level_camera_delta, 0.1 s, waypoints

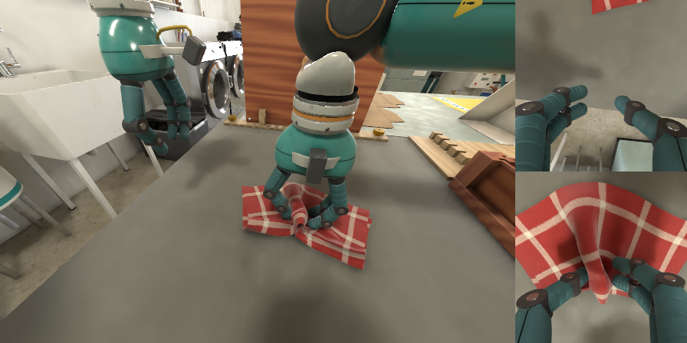R 67 218 173, 1 100 -1, 98 -2 -21, 24, tips 0 -21 145, 12 20 146, -12 20 146. L -144 129 255, 0 100 0, -16 0 -99, 31, tips 0 25 146, 12 -23 146, -12 -24 147. Base. Head 5 38. Camera 240, 0 62 79, 100 0 0

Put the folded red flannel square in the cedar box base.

R500500500500500500491t500505500i500495500m500495500 L500500500500501500501t500500499i500500500m500500501 B500500500
